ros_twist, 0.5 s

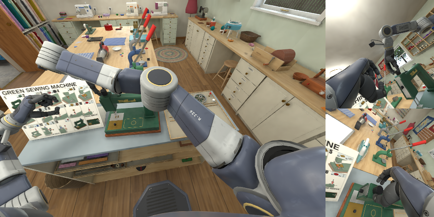R 578 200 273, 0 0 -100, 95 -32 0, 35, tips 15 21 125, 23 71 125, 6 72 125, -10 41 65, -21 39 58. L 515 365 272, 46 -79 -41, -23 34 -91, 12, tips 17 -28 106, 17 -66 108, 6 -43 74, -10 -40 66, -21 -39 59. Base. Head -11 50. Camera 110 -11 625, 63 -13 -76, -20 -98 0

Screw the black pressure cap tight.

right_twist: {linear: {x: -0.005, y: 0.000, z: 0.003}, angular: {x: -0.01, y: 0.00, z: 0.63}}
right_gripper: {position: 0.035}
right_thumb: {thumb_x: 0.000, thumb_y: 0.000, thumb_z: 0.000}
right_index: {index_x: 0.000, index_y: 0.000, index_z: 0.000}
right_middle: {middle_x: 0.000, middle_y: 0.000, middle_z: 0.000}
right_ring: {ring_x: 0.000, ring_y: -0.001, ring_z: 0.002}
right_little: {little_x: 0.000, little_y: 0.000, little_z: 0.000}
left_twist: {linear: {x: 0.000, y: -0.001, z: 0.000}, angular: {x: 0.00, y: 0.00, z: 0.00}}
left_gripper: {position: 0.012}
left_thumb: {thumb_x: 0.000, thumb_y: 0.000, thumb_z: 0.000}
left_index: {index_x: 0.000, index_y: 0.000, index_z: 0.000}
left_middle: {middle_x: 0.000, middle_y: 0.000, middle_z: 0.000}
left_ring: {ring_x: 0.000, ring_y: 0.000, ring_z: 0.000}
left_little: {little_x: 0.000, little_y: 0.000, little_z: 0.000}
cmd_vel: {linear: {x: 0.000, y: 0.000}, angular: {z: 0.000}}
head: {pan: 0.00, tilt: 0.00}
